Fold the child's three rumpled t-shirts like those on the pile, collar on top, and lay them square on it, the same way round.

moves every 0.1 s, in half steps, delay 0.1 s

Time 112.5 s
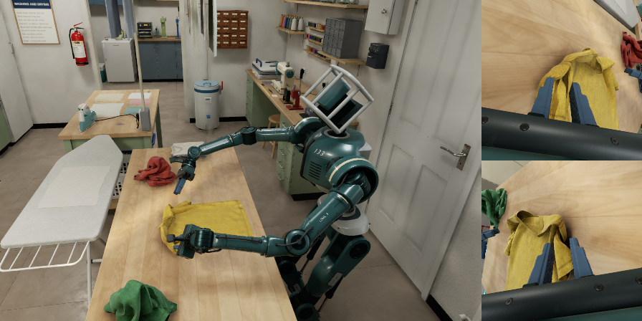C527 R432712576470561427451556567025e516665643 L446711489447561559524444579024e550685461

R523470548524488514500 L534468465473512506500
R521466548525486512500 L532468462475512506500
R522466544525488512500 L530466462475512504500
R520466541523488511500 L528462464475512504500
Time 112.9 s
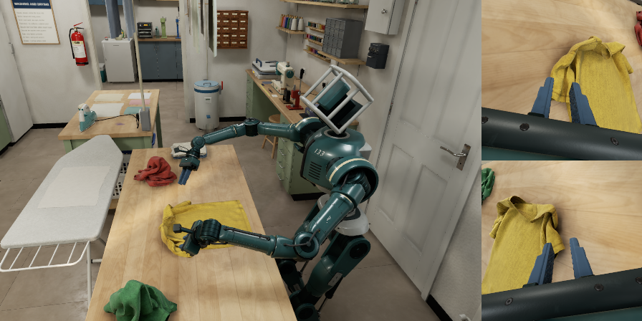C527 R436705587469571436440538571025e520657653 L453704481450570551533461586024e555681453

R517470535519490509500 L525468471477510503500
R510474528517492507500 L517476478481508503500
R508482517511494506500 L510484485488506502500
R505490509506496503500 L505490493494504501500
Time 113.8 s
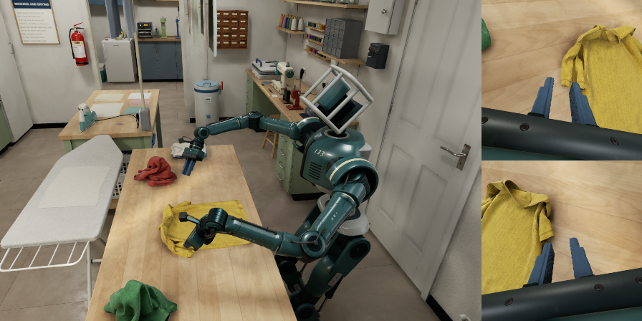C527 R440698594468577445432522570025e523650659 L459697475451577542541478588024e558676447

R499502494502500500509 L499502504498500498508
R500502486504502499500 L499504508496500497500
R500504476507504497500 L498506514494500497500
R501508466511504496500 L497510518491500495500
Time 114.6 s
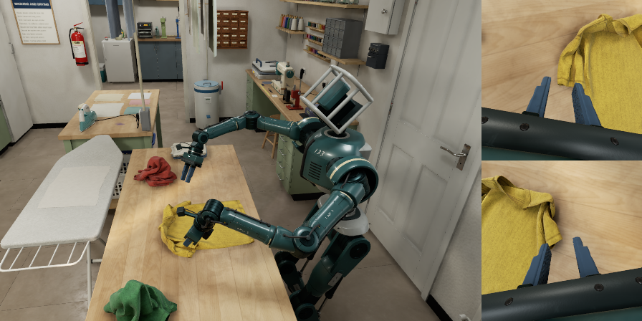C527 R441702583469585458438516577034e519647651 L458701482458585532538485591032e553675451

R502534448526512488500 L498538530478498483500
R503538456526512488500 L496542526478498483500
R501544468526512488500 L497548518476498482500
R499542478524512489500 L496546512478498485500
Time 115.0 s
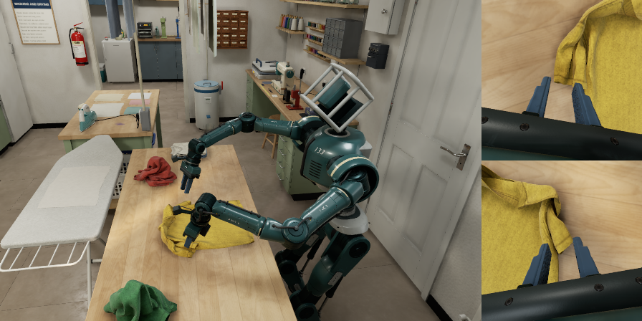C527 R441710571475595480447504585034e511644630 L457711489471595516535495593032e545672461

R498548488515508492500 L497552508485500490500
R497554491507504497500 L495554505493500495500
R494554497 L495550503
R494544499 L498538500
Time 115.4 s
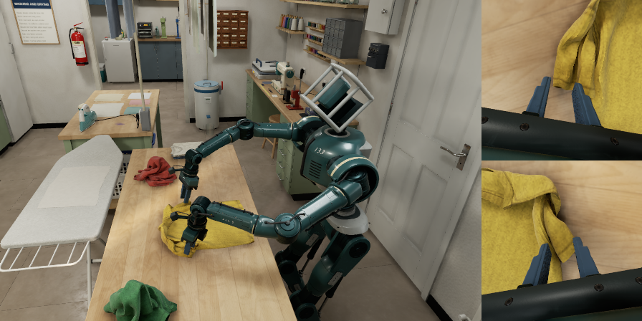C527 R441720570477597488451499587034e510648622 L456721490476597509535500594032e542673466

R496530497e500512488 L498526500
R500518498 L498516500e498506500
R500508500e499502496
Le501506496
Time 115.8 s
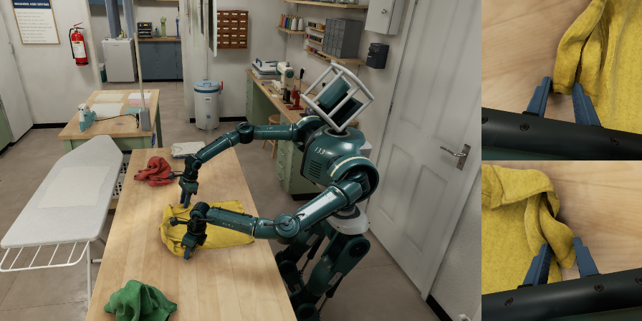C527 R440726569477597488451499587034e510652620 L456726490476597509535500594032e542675467

Re499494496
Le500508498
Re499494496
Le500508498
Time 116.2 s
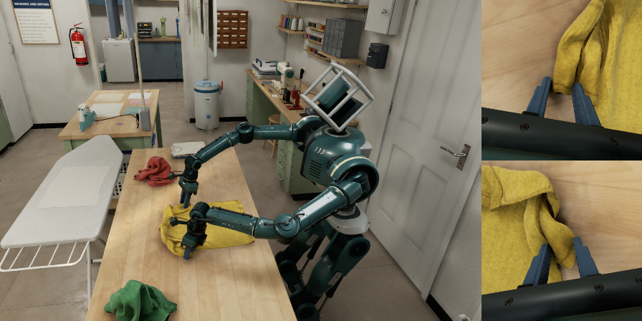C527 R440726569477597488451499587034e510652620 L456726490476597509535500594032e542675467

Re499494496
Le498508498
Re499494496
Le498508498
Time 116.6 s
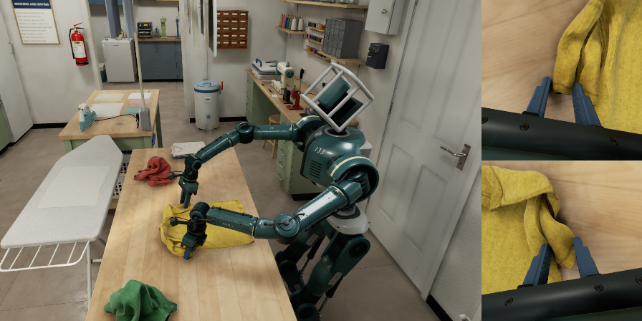C527 R440726569477597488451499587034e510652620 L456726490476597509535500594032e542675467

Re499494496
Le498508498
Re499494496
Le500508498
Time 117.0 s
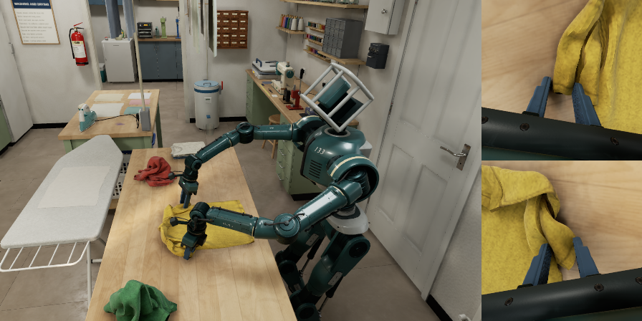C527 R440726569477597488451499587034e510652620 L456726490476597509535500594032e542675467

Re499494496
Le498508498
Re499494496
Le498510498
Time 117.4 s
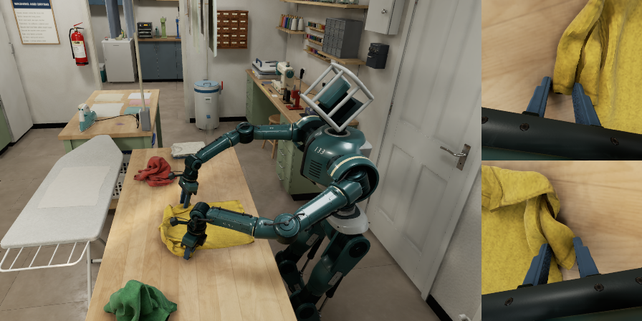C527 R440726569477597488451499587034e510652620 L456726490476597509535500594032e542674467

hold
hold
hold
hold
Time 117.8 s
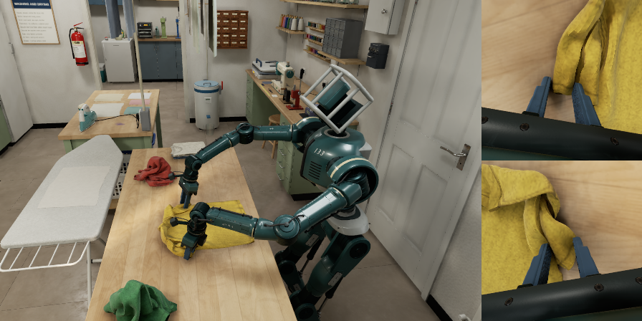C527 R440725569477597488451499587034e510653620 L456726490476597509535500594032e542676467

R500502500500500500490 L498500500500500500467
R498502500500500500490
R498500500500500500490 L500500500
R500500500500500500490e499492496 L500500500
R500500500500500500490
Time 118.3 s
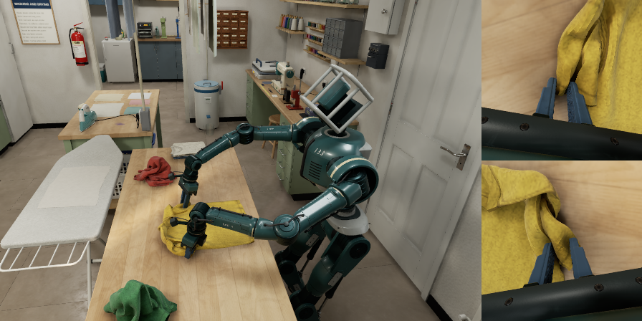C527 R440726569477597488451499587023e510653620 L456726490476597509535500594013e542676467

R500500500500500500493
R502502500502500500493
hold
R500500500
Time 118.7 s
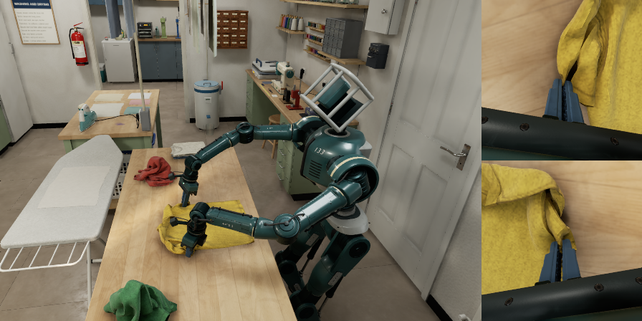C527 R440725569477597488451499587005e510652620 L456726490476597509535500594003e542675467

hold
hold
hold
hold
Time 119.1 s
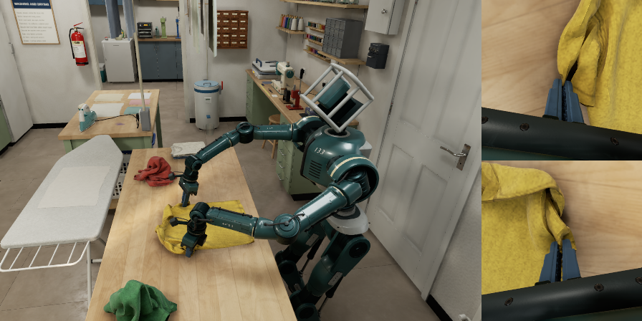C527 R440725569477597489451499587005e510652620 L456726490476597509535500594003e542675467

hold
hold
hold
hold
hold
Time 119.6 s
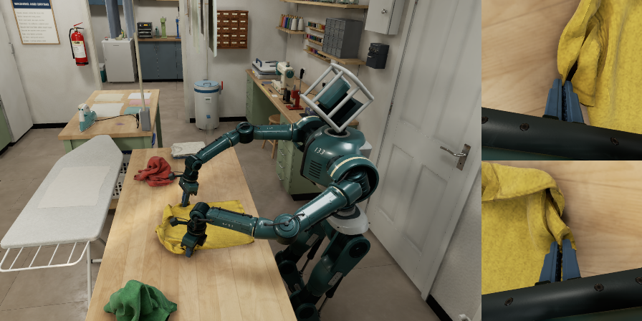C527 R440725569477597488451499587005e510652620 L456726490476597509535500594003e542675467

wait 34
R497500504 L500500498
R497498508498498500500 L499498496502502502500
R496496514498496502500 L495494493
R493492517497494504500 L493488491501504504500
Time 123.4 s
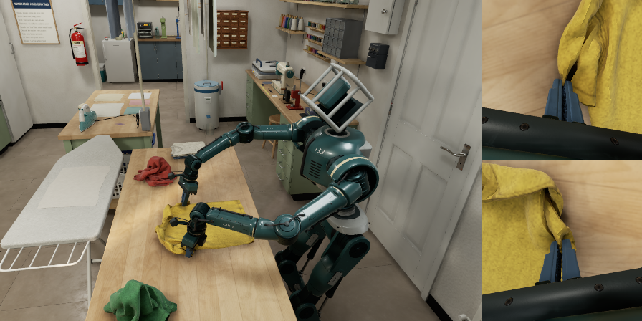C527 R440725570477597487450499587005e510652620 L456726489476596510536500593003e542675467

R488486526497492504500 L490480488501506504500
R485482530495490505500 L488476486503506507500
R483482530495486507500 L484478485505508509500
R482484526495484507500 L482482485502510510500
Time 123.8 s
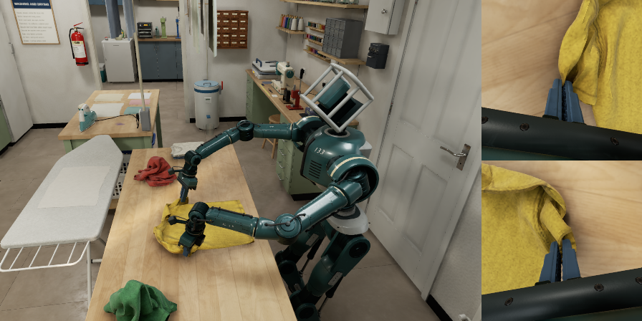C527 R437722576475595483444500583005e510651625 L453721487472595512539500592003e543674465

R479488519500484510500 L480490487499512510500
R480494515504482513500 L479498489494514511500
R480498511506480515500 L481500493490514513500
R482500509508480515500 L481500491488514514500
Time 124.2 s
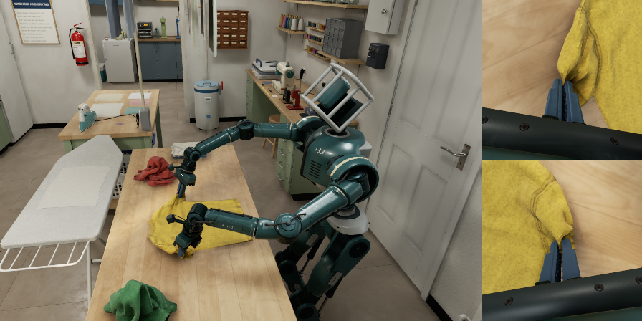C527 R433720580470593480434495575005e511652629 L449720484466593513548505588003e542673465

R483500508508482515500 L481500493488514512500
R481500507508482515500 L481500491488516512500
R478500509508482515500 L479498493490516513500
R478500509508482515500 L479498493490514513500
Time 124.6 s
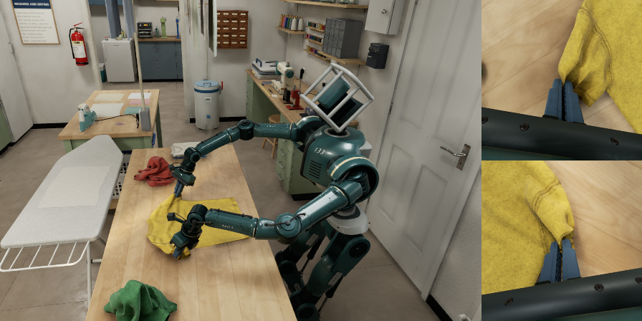C527 R429720581462590480426483565005e511652630 L445719482459591509556517581003e542673465

R479500507508480515500 L479498495488514512500
R479500505508480515500 L479498493488516514500
R479500503508482515500e499500496 L481498493488516514500
R480500501508482515500 L481500495490514513500
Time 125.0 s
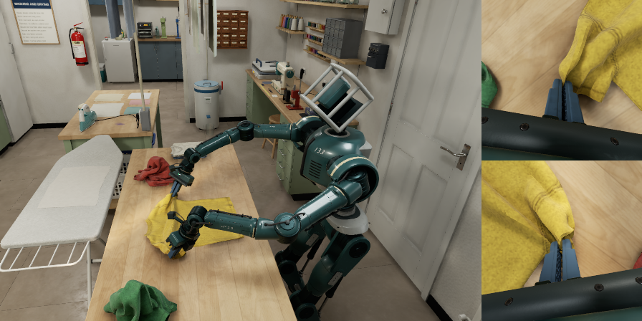C527 R424720583455587479420471552005e511654631 L441719481451587507562529572003e542673466

R480500499508480515500 L480500497490514513500
R478504499508482513500 L480502497488514512500
R478502497506484513500 L480498497490512511500
R482500495504488511500 L484498498493510509500
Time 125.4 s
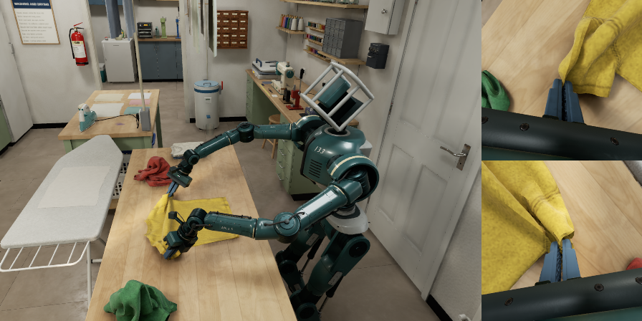C527 R419720583449583477417460539005e511655629 L437719480444583505566541563003e542673466

R488500500503492507500 L488498500495506505500
R494500501501494504500 L494500501497504504500
L496498499498502502500
R500500500
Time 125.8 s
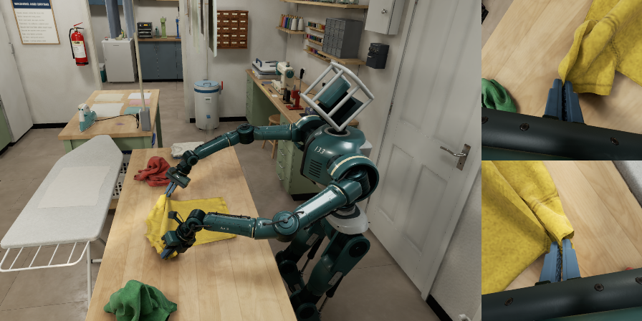C527 R417720582446581476417455534005e511656628 L434719480441581505567545559003e541673468

hold
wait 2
R504504501500502498500 L502506498e501512496
R508508499501504496500 L503512496
R516516502499508494500 L505522495
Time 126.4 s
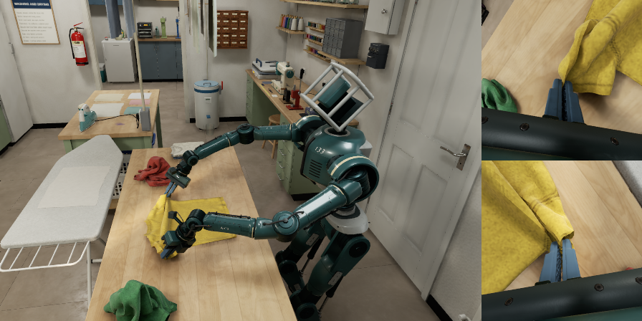C527 R417721582447581476417456534005e511657628 L434719480441581505567545559003e541673467

R522518503497510491500 L505524493500502500500
R521520505499508492500 L505524493
R516514502499504494500 L503514494
L502508498
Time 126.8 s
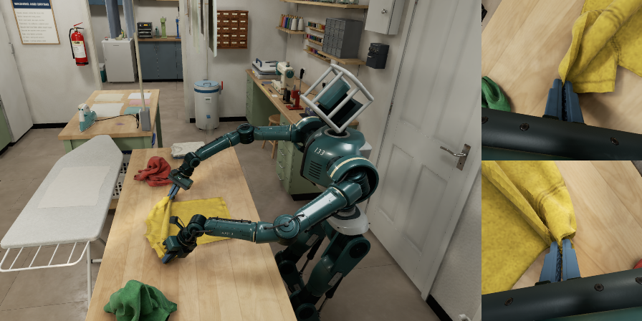C527 R421724583450584478417460539005e512657630 L435724478442581505568545558003e542676467

hold
R500502500
hold
hold
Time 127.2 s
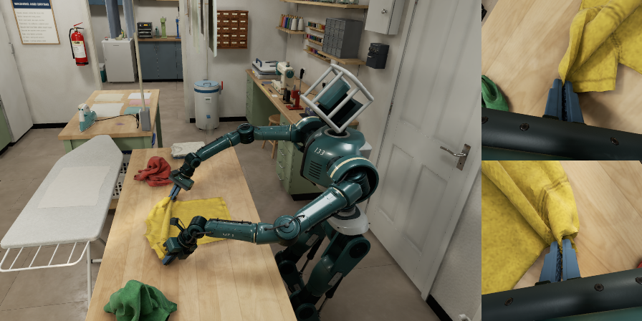C527 R422725583450584478417461540005e512657631 L436725478442581505568545558003e543676467

hold
R500500500500500500525 L500500500500500500527
hold
hold
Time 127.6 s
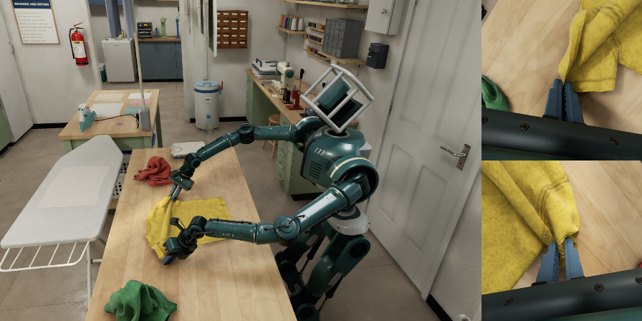C527 R422725583450584478417461540015e512657631 L436724478442581506568545558008e543676467

L500504500
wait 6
R498504500
hold
hold
